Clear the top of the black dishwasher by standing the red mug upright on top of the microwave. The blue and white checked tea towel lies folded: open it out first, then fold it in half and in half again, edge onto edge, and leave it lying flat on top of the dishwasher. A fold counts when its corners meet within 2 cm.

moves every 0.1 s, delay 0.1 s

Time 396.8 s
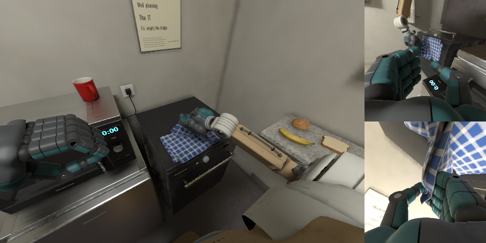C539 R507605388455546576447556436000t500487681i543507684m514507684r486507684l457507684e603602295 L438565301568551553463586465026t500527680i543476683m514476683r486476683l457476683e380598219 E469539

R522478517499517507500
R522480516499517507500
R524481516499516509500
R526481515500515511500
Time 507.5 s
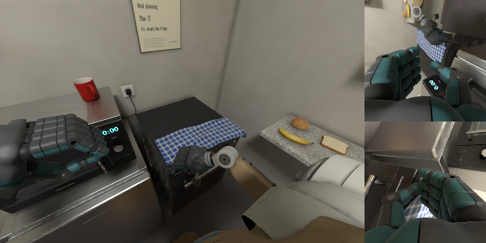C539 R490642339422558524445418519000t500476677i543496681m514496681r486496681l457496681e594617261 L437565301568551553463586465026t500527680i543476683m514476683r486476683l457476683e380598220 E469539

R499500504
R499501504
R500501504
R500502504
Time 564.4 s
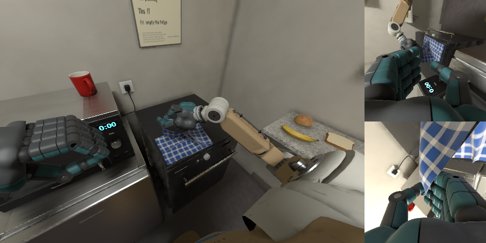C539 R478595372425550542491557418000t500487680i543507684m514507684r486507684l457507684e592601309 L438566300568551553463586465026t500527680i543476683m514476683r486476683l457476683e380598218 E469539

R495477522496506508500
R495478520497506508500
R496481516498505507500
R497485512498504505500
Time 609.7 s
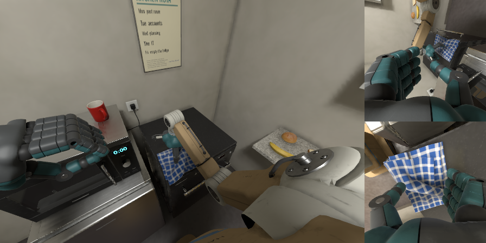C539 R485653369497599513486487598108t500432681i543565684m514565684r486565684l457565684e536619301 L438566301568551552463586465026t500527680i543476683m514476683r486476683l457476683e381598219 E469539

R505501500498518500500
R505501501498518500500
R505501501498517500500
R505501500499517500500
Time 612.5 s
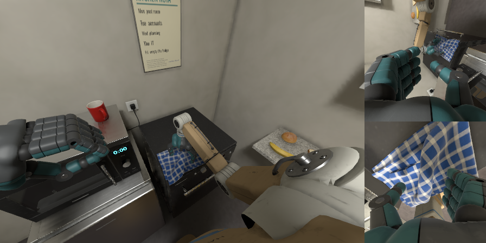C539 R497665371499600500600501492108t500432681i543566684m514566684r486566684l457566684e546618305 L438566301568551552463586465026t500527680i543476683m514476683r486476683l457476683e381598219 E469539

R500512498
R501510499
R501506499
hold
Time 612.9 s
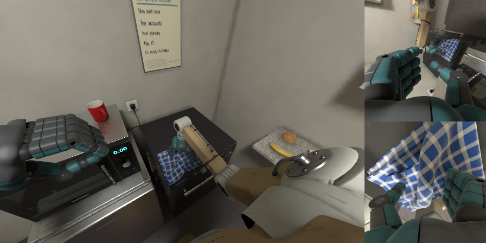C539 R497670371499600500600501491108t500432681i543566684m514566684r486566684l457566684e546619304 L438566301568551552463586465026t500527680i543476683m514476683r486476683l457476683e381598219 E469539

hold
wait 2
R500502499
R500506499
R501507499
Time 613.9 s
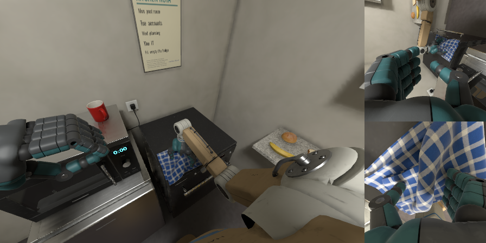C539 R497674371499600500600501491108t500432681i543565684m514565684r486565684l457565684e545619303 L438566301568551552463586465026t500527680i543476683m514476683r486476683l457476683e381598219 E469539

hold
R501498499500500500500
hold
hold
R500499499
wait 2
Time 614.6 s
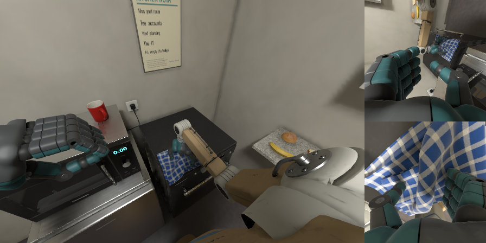C539 R497675371499600500600501491108t500432681i543566684m514566684r486566684l457566684e545619303 L438566301568551552463586465026t500527680i543476683m514476683r486476683l457476683e381598219 E469539

R501499499
Rt500497500i500503500m500503500r500503500l500503500
R500500499l500504500
R498499499t500497500l500504500
R497499499t500496500i500504500m500504500r500504500l500506500
R498499499
R498499499t500494500i500504500m500504500r500504500l500508500
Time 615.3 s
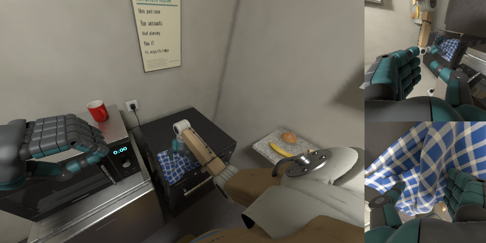C539 R496675371500600500600500491114t500429681i543569684m514569684r486569684l457569684e544619303 L438566301568551552463586465026t500527680i543476683m514476683r486476683l457476683e381598219 E469539

R498499499l500507499
hold
Rl500505499
Rl500505499
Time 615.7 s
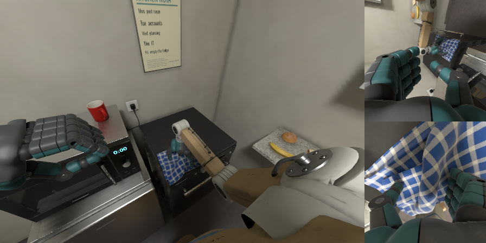C539 R495675371499600500600501491124t500424681i543574684m514574684r486574684l457574684e543619303 L438566301568551552463586465026t500527680i543476683m514476683r486476683l457476683e381598219 E469539

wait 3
R500499499500500500500t500497499i500502500m500502500r500502500l500507499
R499499499
R498499500t500496500i500503500m500503500r500503500l500508499
R498499500t500496500i500503500m500503500r500503500l500509499
R498499499i500502500m500502500r500502500
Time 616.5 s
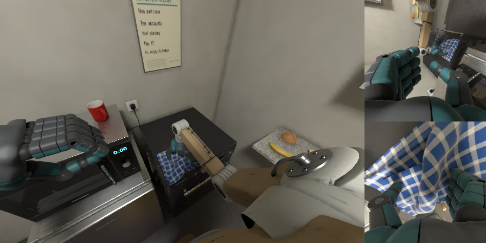C539 R494676371500600500600500491128t500422680i543576683m514576683r486576683l457576683e543619303 L438566301568551552463586465026t500527680i543476683m514476683r486476683l457476683e381598219 E469539

R498499499t500495500i500503500m500503500r500503500l500510499
R497499499t500495500
R497499499t500492499i500504500m500504500r500504500l500512498
R498499499l500511498
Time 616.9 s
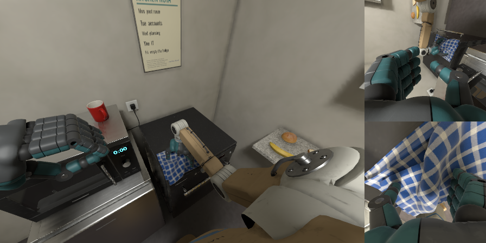C539 R493676371500600500600500491138t500417680i543581683m514581683r486581683l457581683e541619303 L438566301568551552463586465026t500527680i543476683m514476683r486476683l457476683e381598219 E469539

Rt500495499
hold
Rt500500501
Rt500502501
Rl500506499
R501499499500500499500t500502500
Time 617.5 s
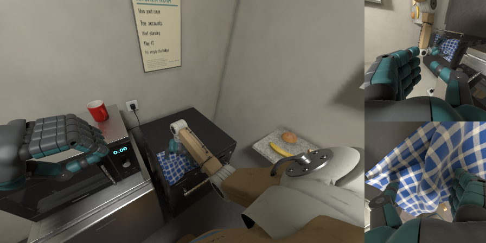C539 R492676371500600500600500491147t500412680i543585683m514585683r486585683l457585683e541619303 L438566301568551552463586465026t500527680i543476683m514476683r486476683l457476683e381598219 E469539

R500500500t500499500i500500501m500500501r500500501l500508499
hold
R499499499t500497500i500501500m500501500r500501500l500509499
R498500499t500496500i500501500m500501500r500501500l500509498
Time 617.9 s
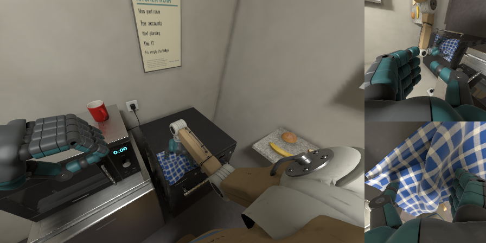C539 R492676371500600500600499491150t500412680i543587683m514587683r486587683l457587683e540618304 L438566301568551553463586465026t500527680i543476683m514476683r486476683l457476683e381598219 E469539

R497500499t500495500i500501500m500501500r500501500l500509498
R498499499t500494500i500502500m500502500r500502500l500510498
R498499499
R498499500t500493499i500502501m500502501r500502501l500511498
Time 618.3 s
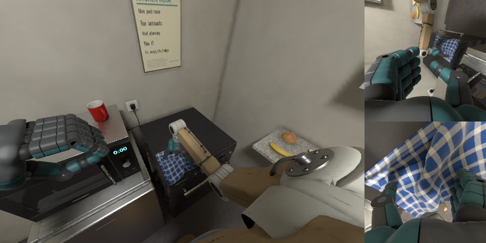C539 R491676371500600500600500491156t500406680i543591683m514591683r486591683l457591683e539618304 L438566301568551552463586465026t500527680i543476683m514476683r486476683l457476683e381598219 E469539

R498499500
R498499499l500509498
hold
hold
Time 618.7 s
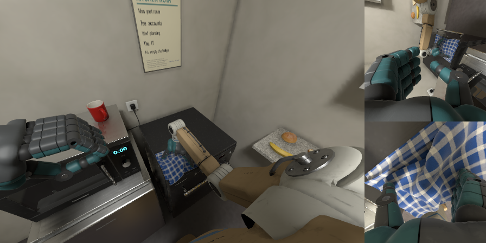C539 R490676371501600500600499491156t500401679i543595683m514595683r486595683l457595683e538618304 L438566301568551552463586465026t500527680i543476683m514476683r486476683l457476683e381598219 E469539

R501499499t500501500l500506498
Rt500502501i500498500m500498500r500498500
R501494499l500505498
R501489499t500502501
R501481499t500502501l500502499
R500477499501498500500l500499501
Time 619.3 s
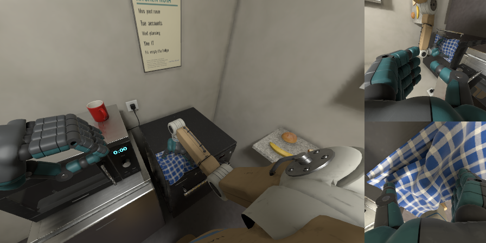C539 R490674371501600500600499491156t500402680i543595683m514595683r486595683l457595683e539618304 L438566301568551552463586465026t500527680i543476683m514476683r486476683l457476683e381598219 E469539

R499480497501492500500l500499501
R498488494501485500500l500499500
R497492493502482500500
R497492493502482500500
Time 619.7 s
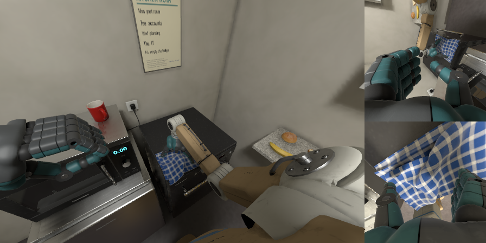C539 R490667370500600501600500503156t500403680i543593683m514593683r486593683l457593683e538618304 L438566301568551552463586465026t500527680i543476683m514476683r486476683l457476683e381598219 E469539

R497492493502482500500
R497493493502481499500
R497494493502481499500
R497494493501482500500t500501500
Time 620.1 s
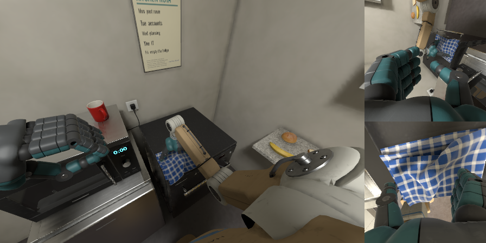C539 R488664368500600505595498531156t500403680i543593683m514593683r486593683l457593683e537620301 L438566301568551552463586465026t500527680i543476683m514476683r486476683l457476683e381598219 E469539

R497494493501482500500
R497494493502482500500
R497495492502482500500
R498496492502482500500
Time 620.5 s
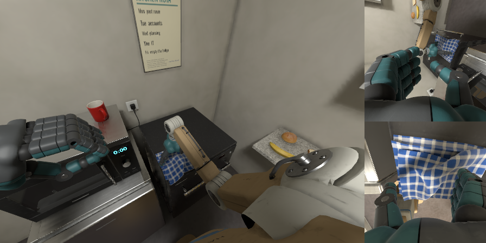C539 R486662365499600508583497556156t500404680i543593683m514593683r486593683l457593683e536621297 L438566301568551552463586465026t500527680i543476683m514476683r486476683l457476683e381598219 E469539

R498497493502482500500
R497497494502482500500
R497498493502482500500
R497498493502482499500
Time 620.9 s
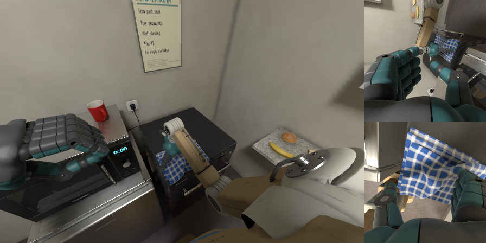C539 R485661362496599510565495576156t500404680i543593683m514593683r486593683l457593683e536623294 L438566301568551552463586465026t500527680i543476683m514476683r486476683l457476683e381598219 E469539

R498499493502482499500
R498498493502482500500
R498499493501482500500
R497499493501482500500
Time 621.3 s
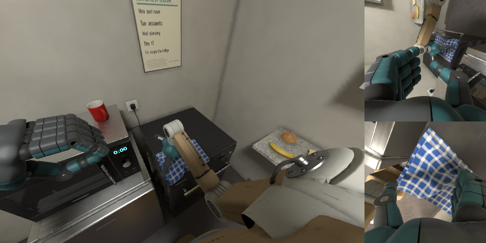C539 R484661360494599512541491591156t500404680i543593683m514593683r486593683l457593683e535624290 L438566301568551552463586465026t500527680i543476683m514476683r486476683l457476683e381598219 E469539

R497499494502482500500
R498500494502482500500
R498500493502482500500
R498500493502481500500
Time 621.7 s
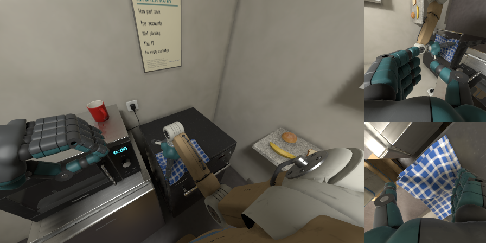C539 R482661357491599512515489598156t500404680i543593683m514593683r486593683l457593683e535625287 L438566301568551552463586465026t500527680i543476683m514476683r486476683l457476683e381598219 E469539

R498500493502481500500
R498501493502482500500
R498501493502482500500
R498501494502482500500
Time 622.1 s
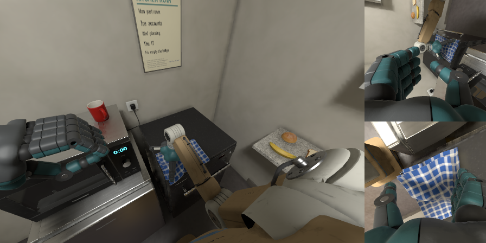C539 R481662355488598513486486598156t500404680i543593683m514593683r486593683l457593683e535626283 L438566301568551552463586465026t500527680i543476683m514476683r486476683l457476683e381598219 E469539

R497502494502482500500
R497502494501484500500
R499501495501490500500
hold
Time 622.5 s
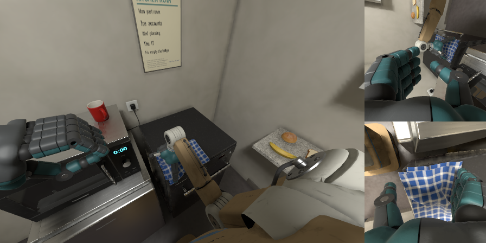C539 R479663352485598512461483590156t500404680i543593683m514593683r486593683l457593683e535626281 L438566301568551552463586465026t500527680i543476683m514476683r486476683l457476683e381598219 E469539

hold
hold
R502508500
R502517500
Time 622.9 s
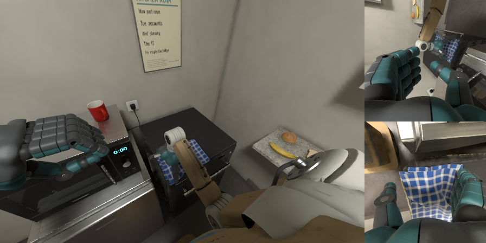C539 R479663352485598512458483589156t500404680i543593683m514593683r486593683l457593683e535626280 L438566301568551553463586465026t500527680i543476683m514476683r486476683l457476683e381598219 E469539

R502522500
R501520501
R500515501
R499509502
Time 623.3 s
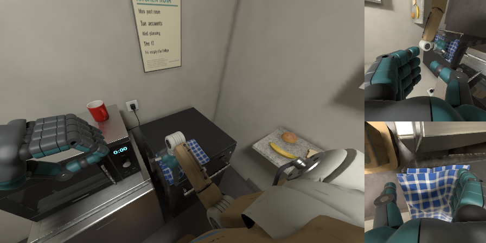C539 R479672352485598511458483589156t500404680i543593683m514593683r486593683l457593683e536627278 L438566301568551553463586465026t500527680i543476683m514476683r486476683l457476683e381598219 E469539

R498504503
R497500505
R496498505
R495498505
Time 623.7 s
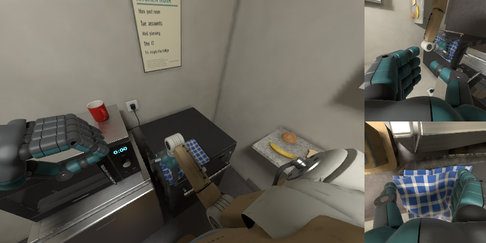C539 R478675354485598512458483589156t500404680i543593683m514593683r486593683l457593683e535627279 L438566301568551553463586465026t500527680i543476683m514476683r486476683l457476683e381598219 E469539

R495498504
R496497503
R496496503
R496495503
